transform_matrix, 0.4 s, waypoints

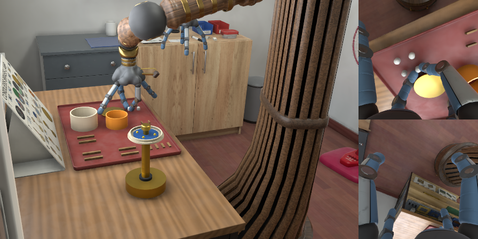R 297 -500 160, 0 0 -100, 0 100 0, 195, tips 0 -110 179, 109 0 179, 0 109 179, -109 0 179. L 568 -32 26, 0 0 -100, -64 77 0, 10, tips 0 15 178, 140 0 163, 0 -14 179, -143 0 160. Base. Camera 520 1506 681, -10 -90 -42, -100 9 4
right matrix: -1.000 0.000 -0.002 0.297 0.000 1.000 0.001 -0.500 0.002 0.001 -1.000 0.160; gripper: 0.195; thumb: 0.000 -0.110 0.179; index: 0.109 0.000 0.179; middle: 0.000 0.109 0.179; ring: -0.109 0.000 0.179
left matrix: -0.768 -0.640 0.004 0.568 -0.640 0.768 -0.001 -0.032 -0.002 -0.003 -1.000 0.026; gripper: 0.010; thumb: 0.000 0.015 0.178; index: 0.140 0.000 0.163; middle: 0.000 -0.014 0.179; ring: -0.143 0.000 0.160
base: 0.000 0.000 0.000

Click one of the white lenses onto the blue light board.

right matrix: -1.000 0.000 -0.001 0.297 0.000 1.000 0.001 -0.499 0.001 0.001 -1.000 0.160
left matrix: -0.770 -0.638 0.001 0.566 -0.638 0.770 0.001 0.003 -0.001 0.000 -1.000 0.082; gripper: 0.000; thumb: 0.000 0.011 0.177; index: 0.133 0.000 0.169; middle: 0.000 -0.008 0.176; ring: -0.130 0.000 0.169
